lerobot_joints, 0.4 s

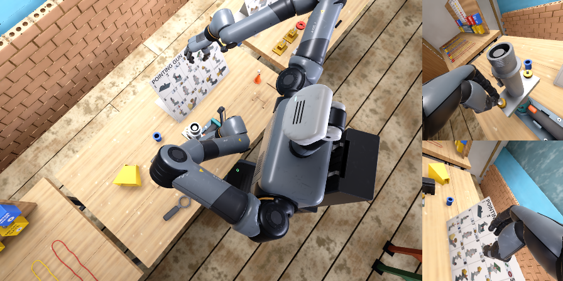R joints 52 120 -71 134 89 -26 15, 471 -371 334, 0 0 -100, 94 35 0, 33, tips 17 22 123, 26 72 125, 6 72 124, -13 40 67. L joints 108 15 -112 130 69 -85 -170, 343 -48 220, 10 -14 -98, -69 -72 3, 0, tips 15 -41 123, 24 -48 124, 6 -45 63, -14 -42 57. Torso joints 748. Base. Camera 229 252 1302, 8 -28 -96, -96 -28 0
{"right_j1.pos": 51.8, "right_j2.pos": 119.9, "right_j3.pos": -71.0, "right_j4.pos": 134.3, "right_j5.pos": 88.5, "right_j6.pos": -26.0, "right_j7.pos": 15.1, "right_grip.pos": 35, "right_thumb_x.pos": 17.2, "right_thumb_y.pos": 21.9, "right_thumb_z.pos": 123.3, "right_index_x.pos": 25.8, "right_index_y.pos": 72.0, "right_index_z.pos": 124.5, "right_middle_x.pos": 5.6, "right_middle_y.pos": 71.6, "right_middle_z.pos": 124.4, "right_ring_x.pos": -13.1, "right_ring_y.pos": 40.2, "right_ring_z.pos": 66.5, "left_j1.pos": 107.6, "left_j2.pos": 14.6, "left_j3.pos": -112.3, "left_j4.pos": 130.2, "left_j5.pos": 69.2, "left_j6.pos": -84.8, "left_j7.pos": -170.1, "left_grip.pos": 0, "left_thumb_x.pos": 15.0, "left_thumb_y.pos": -41.0, "left_thumb_z.pos": 122.7, "left_index_x.pos": 23.6, "left_index_y.pos": -48.5, "left_index_z.pos": 124.3, "left_middle_x.pos": 5.6, "left_middle_y.pos": -45.0, "left_middle_z.pos": 63.5, "left_ring_x.pos": -13.5, "left_ring_y.pos": -42.3, "left_ring_z.pos": 56.7, "t1.pos": 748.0, "forward.pos": 0.0, "left.pos": 0.0, "turn_left.pos": 0.0}

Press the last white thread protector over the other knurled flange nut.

{"right_j1.pos": 51.8, "right_j2.pos": 119.9, "right_j3.pos": -71.0, "right_j4.pos": 134.3, "right_j5.pos": 88.6, "right_j6.pos": -25.9, "right_j7.pos": 15.0, "right_grip.pos": 35, "right_thumb_x.pos": 17.3, "right_thumb_y.pos": 21.7, "right_thumb_z.pos": 123.4, "right_index_x.pos": 25.7, "right_index_y.pos": 72.0, "right_index_z.pos": 124.5, "right_middle_x.pos": 5.6, "right_middle_y.pos": 71.7, "right_middle_z.pos": 124.4, "right_ring_x.pos": -13.2, "right_ring_y.pos": 40.2, "right_ring_z.pos": 66.7, "left_j1.pos": 109.6, "left_j2.pos": 17.0, "left_j3.pos": -109.4, "left_j4.pos": 132.2, "left_j5.pos": 71.9, "left_j6.pos": -85.9, "left_j7.pos": -171.5, "left_grip.pos": 0, "left_thumb_x.pos": 17.8, "left_thumb_y.pos": -48.3, "left_thumb_z.pos": 120.9, "left_index_x.pos": 23.6, "left_index_y.pos": -42.1, "left_index_z.pos": 121.6, "left_middle_x.pos": 5.6, "left_middle_y.pos": -44.5, "left_middle_z.pos": 65.0, "left_ring_x.pos": -13.6, "left_ring_y.pos": -42.3, "left_ring_z.pos": 57.7, "t1.pos": 748.0, "forward.pos": -0.1, "left.pos": 0.0, "turn_left.pos": 0.0}
